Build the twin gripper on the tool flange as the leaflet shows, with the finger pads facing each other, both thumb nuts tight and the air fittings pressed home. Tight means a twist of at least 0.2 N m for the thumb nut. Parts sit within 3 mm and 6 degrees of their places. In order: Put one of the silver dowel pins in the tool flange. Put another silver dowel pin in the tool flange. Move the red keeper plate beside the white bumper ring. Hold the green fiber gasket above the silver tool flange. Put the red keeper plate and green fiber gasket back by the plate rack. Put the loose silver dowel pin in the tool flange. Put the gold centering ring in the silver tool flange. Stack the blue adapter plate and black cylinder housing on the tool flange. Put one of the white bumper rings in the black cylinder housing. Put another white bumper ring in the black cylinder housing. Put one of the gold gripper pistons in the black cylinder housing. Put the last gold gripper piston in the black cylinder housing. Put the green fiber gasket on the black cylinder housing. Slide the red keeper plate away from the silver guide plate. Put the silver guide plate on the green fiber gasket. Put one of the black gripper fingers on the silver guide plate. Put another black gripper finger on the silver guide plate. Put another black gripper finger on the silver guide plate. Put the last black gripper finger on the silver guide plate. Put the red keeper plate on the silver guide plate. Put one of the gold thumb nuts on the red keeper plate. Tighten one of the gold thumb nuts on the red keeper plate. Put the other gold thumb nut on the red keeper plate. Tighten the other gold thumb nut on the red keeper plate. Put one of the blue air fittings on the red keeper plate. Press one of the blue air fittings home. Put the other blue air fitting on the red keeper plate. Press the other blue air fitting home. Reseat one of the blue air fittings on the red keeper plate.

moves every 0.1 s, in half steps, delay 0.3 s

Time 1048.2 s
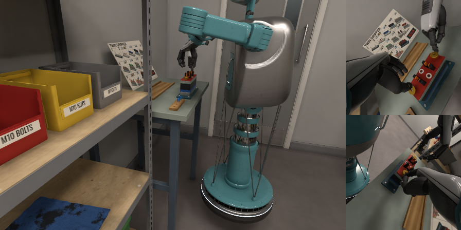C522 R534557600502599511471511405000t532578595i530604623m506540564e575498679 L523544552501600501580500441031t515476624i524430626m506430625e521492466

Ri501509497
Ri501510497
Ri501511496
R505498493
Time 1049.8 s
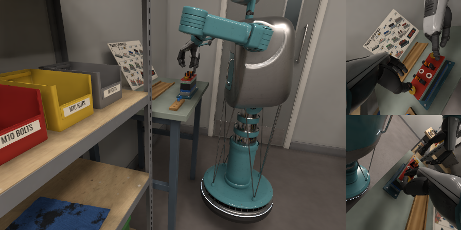C522 R538557595502599512472512405000t532578595i529619617m506540564e572497677 L523544552501600501580500441031t515476624i524430626m506430625e521492466

R492500493i501492504
R491500495
R492500497i500495503
R491500500
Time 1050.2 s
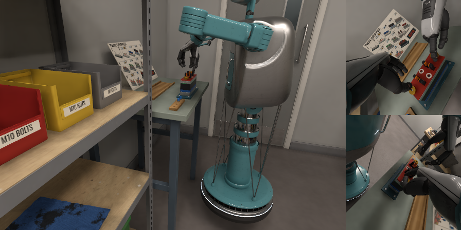C522 R537557593502599511472512405000t532578595i528616618m506540564e570497676 L523544552501600501580500441031t515476624i524430626m506430625e521492466

R489500501i499496502
R487500502
R487502504i498497501
R487502506i497497501
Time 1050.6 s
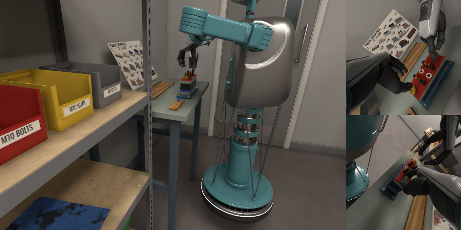C522 R535557592503599511472511405000t532578595i531612621m506540564e569497675 L523544552501600501580500441031t515476624i524430626m506430625e521492466

R490500507i496496501
R491500509i496494502
R492502511i497493502
R493500512i498493503
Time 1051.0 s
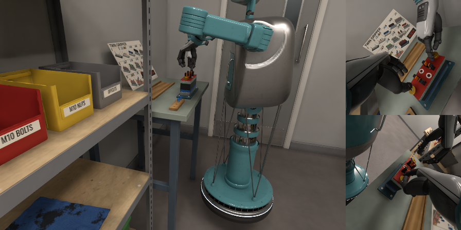C522 R533557593502599511472511405000t532578595i530613620m506540564e568497675 L523544552501600501580500441031t515476624i524430626m506430625e521492466

R495500513i499493503
R499500512i500493503
R501502511i501493502
R502502513i501493502
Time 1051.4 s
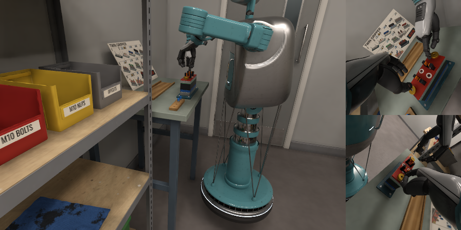C522 R531557595502599511471511405000t532578595i527612621m506540564e569497675 L523544552501600501580500441031t515476624i524430626m506430625e521492466

R504502513
Ri502495502
Ri503496501
hold
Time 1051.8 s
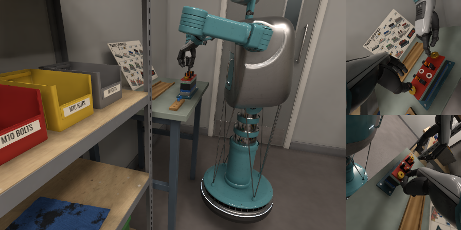C522 R530557597502599511471511405000t532578595i526608622m506540564e570498676 L523544552501600501580500441031t515476624i524430626m506430625e521492466

Ri504498500
hold
Ri504499500
R506500504
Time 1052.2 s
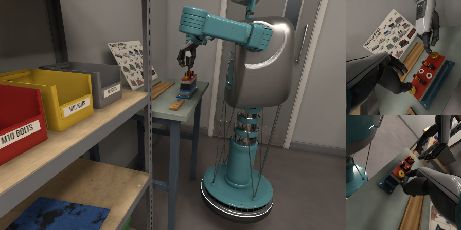C522 R530557597502599511471511405000t532578595i526606622m506540564e571498676 L523544552501600501580500441031t515476624i524430626m506430625e521492466

R508500507i504499500
R511502508i504499501
R512502507i505500501
R514502506i505500500
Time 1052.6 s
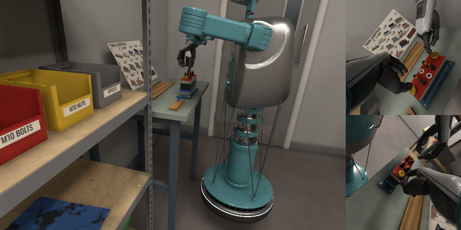C522 R530557598502599511470511405000t532578595i527607622m506540564e571498677 L523544552501600501580500441031t515476624i524430626m506430625e521492466

R516500506i506501500
R517500503
R518502500i506502499
R518502496i507505498
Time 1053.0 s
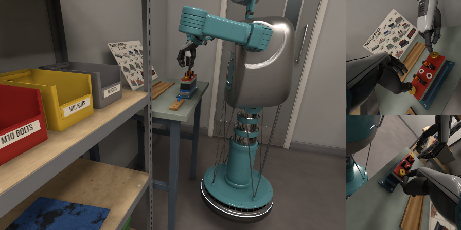C522 R531557599502599511469511405000t532578595i527608622m506540564e573498678 L523544552501600501580500441031t515476624i524430626m506430625e521492466

R517502494i506506497
R513502496
R513502494
R512500492i503508496
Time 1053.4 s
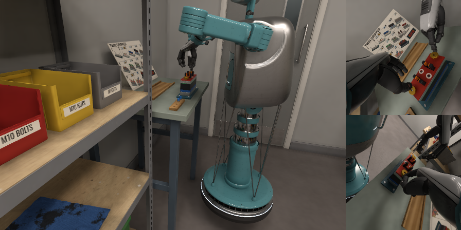C522 R534557600502599511470511405000t532578595i531605624m506540564e575499679 L523544552501600501580500441031t515476624i524430626m506430625e521492466

R511500490
R508500489i502507497
R506500490i502509496
R504500489
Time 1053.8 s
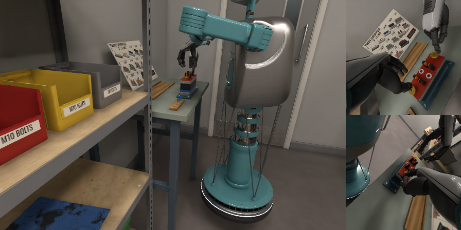C522 R536557599502599512471512405000t532578595i532605623m506540564e576499679 L523544552501600501580500441031t515476624i524430626m506430625e521492466

R504500489i500508496e493490495
R501498488i498506497
R501498488i497505498
R500502491i497504498
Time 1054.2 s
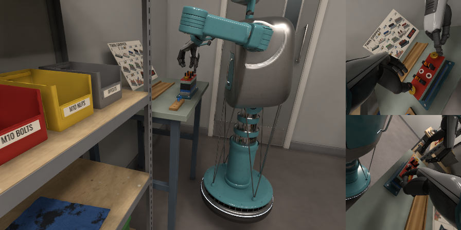C522 R538557598503599512472512405000t532578595i534609621m506540564e575499679 L523544552501600501580500441031t515476624i524430626m506430625e521492466

R498500492i497503499
R497500490i496502500
R496500491i495500501
R494500492
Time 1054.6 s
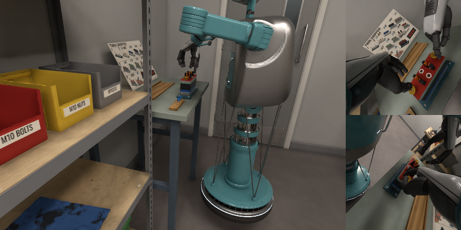C522 R538557596502599511472512405000t532578595i532616618m506540564e573497678 L523544552501600501580500441031t515476624i524430626m506430625e521491466

R493500495i497498501
R493500495i499497502
R491500495i499497502
R492500497i500495502
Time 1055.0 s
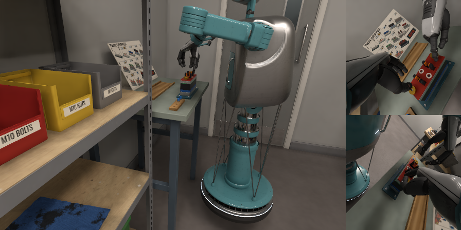C522 R537557594503599511472512405000t532578595i528617618m506540564e571497676 L523544552501600501580500441031t515476624i524430626m506430625e521491466

R492500497i500494503
R491500500i500493503
R490500503i499493503
R488500503i498494502
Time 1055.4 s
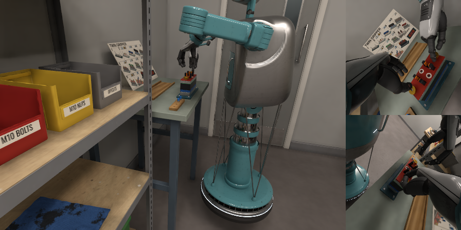C522 R535557593503599511472512405000t532578595i528614620m506540564e569497675 L523544552501600501580500441031t515476624i524430626m506430625e521491466

R487500506
R490500507i497494502
R491500509i497493503
R492502511i498492503
